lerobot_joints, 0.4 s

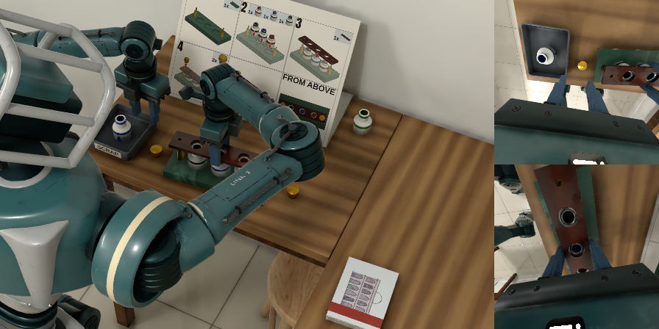R joints 94 20 -107 86 95 -75 -37, 490 -65 80, 0 0 -100, 98 20 0, 45. L joints 74 30 -72 99 77 -102 66, 457 106 130, 0 0 -100, 0 -100 0, 38. Torso joints 358. Base. Camera -505 -719 1412, 56 33 -76, 53 -85 2
{"right_j1.pos": 93.8, "right_j2.pos": 20.0, "right_j3.pos": -107.3, "right_j4.pos": 85.7, "right_j5.pos": 94.9, "right_j6.pos": -74.6, "right_j7.pos": -36.8, "right_grip.pos": 41, "left_j1.pos": 73.5, "left_j2.pos": 29.7, "left_j3.pos": -71.6, "left_j4.pos": 99.2, "left_j5.pos": 77.3, "left_j6.pos": -102.1, "left_j7.pos": 65.9, "left_grip.pos": 34, "t1.pos": 358.4, "forward.pos": 0.0, "left.pos": 0.0, "turn_left.pos": 0.0}

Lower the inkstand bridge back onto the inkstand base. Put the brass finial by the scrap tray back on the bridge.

{"right_j1.pos": 93.5, "right_j2.pos": 19.8, "right_j3.pos": -108.7, "right_j4.pos": 85.6, "right_j5.pos": 94.8, "right_j6.pos": -73.0, "right_j7.pos": -36.8, "right_grip.pos": 36, "left_j1.pos": 73.4, "left_j2.pos": 29.7, "left_j3.pos": -71.6, "left_j4.pos": 99.1, "left_j5.pos": 77.1, "left_j6.pos": -101.9, "left_j7.pos": 65.9, "left_grip.pos": 34, "t1.pos": 359.6, "forward.pos": -0.2, "left.pos": 0.1, "turn_left.pos": 0.0}
